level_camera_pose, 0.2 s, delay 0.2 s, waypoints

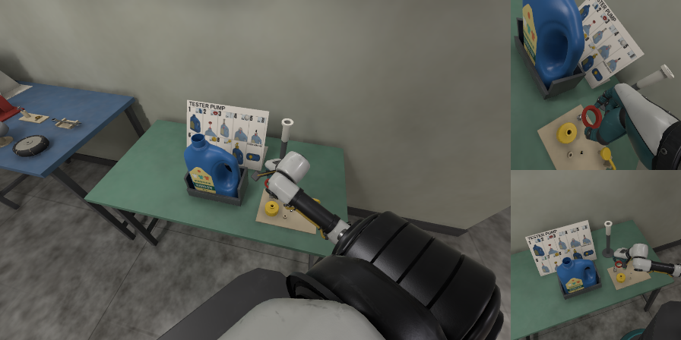R 62 613 462, 0 100 0, -28 0 96, 28, tips 14 17 124, 15 75 125, 6 45 62, -10 43 56, -22 42 51. Base. Head -36 49. Camera 804, 0 76 65, 100 0 0
R516653365500600500472500596028t500500500i500500500m500500500r500500500l500500500 B500500500 E500500

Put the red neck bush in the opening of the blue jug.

R506645369500600499476500597013t501513498i501488498r500499500l501499500 B500501501
